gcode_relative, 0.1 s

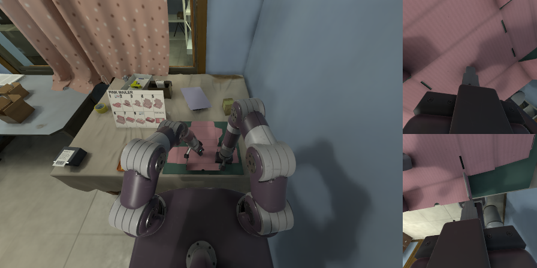R 335 -119 823, -12 9 -99, -8 -99 -8, 0. L 452 6 767, 0 -30 -95, -70 -68 22, 0. Base. Head 0 54. Camera 11 0 1625, 58 0 -81, 0 -100 0

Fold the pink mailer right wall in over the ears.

T1 G91 G1 X8.3 Y-0.7 Z2.3 A-0.5 B0.9 C-1.6 S0.0
